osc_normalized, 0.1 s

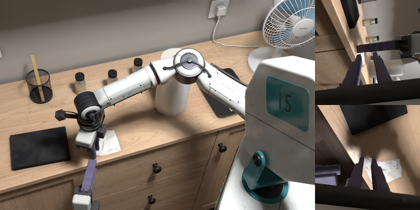R 565 -112 858, 1 -9 -100, 17 -98 9, 20. L 531 -41 884, 32 -94 -8, 3 -8 100, 30. Camera 176 516 1962, 19 -62 -76, -92 -39 9

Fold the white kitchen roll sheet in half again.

[-0.001, 0.001, 0.007, 0.000, 0.000, 0.000, 0.66, 0.000, 0.000, 0.000, 0.000, 0.000, 0.000, 0.53]
